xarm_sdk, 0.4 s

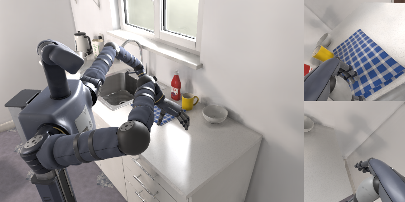R 480 71 1175, 0 0 -100, 100 0 0, 96, tips 15 -12 123, 21 106 124, 4 106 125, -13 107 122, -28 104 102. L 278 683 957, 1 -1 -100, -71 71 -2, 36, tips 15 -7 124, 21 -57 126, 4 -58 125, -13 -57 122, -29 -64 111. Camera 498 -744 1789, -11 85 -52, 99 11 -3
right.set_servo_cartesian([480.4, 71.1, 1174.6, -180.0, 0.0, 89.9])
right.set_gripper_position(850)
right.move_thumb(14.9, -11.9, 123.1)
right.move_index(21.1, 105.6, 124.2)
right.move_middle(3.9, 106.2, 125.3)
right.move_ring(-12.6, 106.7, 121.6)
right.move_little(-28.2, 104.3, 102.2)
left.set_servo_cartesian([277.8, 683.5, 957.1, -178.9, 0.1, -134.9])
left.set_gripper_position(315)
left.move_thumb(14.7, -6.9, 124.4)
left.move_index(21.1, -57.2, 125.9)
left.move_middle(3.7, -57.8, 125.3)
left.move_ring(-12.8, -57.3, 121.7)
left.move_little(-29.3, -63.7, 110.9)

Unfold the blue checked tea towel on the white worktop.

right.set_servo_cartesian([480.5, 71.3, 1174.5, -180.0, 0.0, 89.9])
left.set_servo_cartesian([287.2, 684.9, 934.1, -178.3, 0.0, -134.9])
left.move_thumb(14.6, -6.9, 124.3)
left.move_index(21.2, -56.8, 125.8)
left.move_middle(3.7, -57.3, 125.2)
left.move_ring(-12.8, -57.1, 121.6)
left.move_little(-27.8, -60.4, 109.9)
